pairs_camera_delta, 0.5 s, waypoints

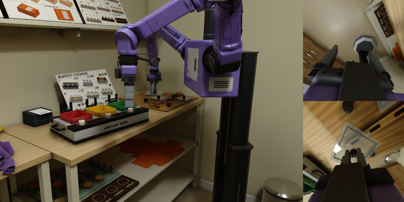R 18 -73 1785, -1 97 24, 85 -12 51, 23. L -78 -3 862, -1 97 23, -11 -23 97, 94. Base. Camera 472, 1 -97 -24

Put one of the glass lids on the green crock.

R: position x=-134 y=-11 z=-164 rotation rx=+0.1 ry=-30.9 rz=-7.9 grip=-22 | L: position x=+0 y=+1 z=-1 rotation rx=+0.1 ry=+0.0 rz=+0.0 | base forward=+0 left=+0 turn_left=+0.0
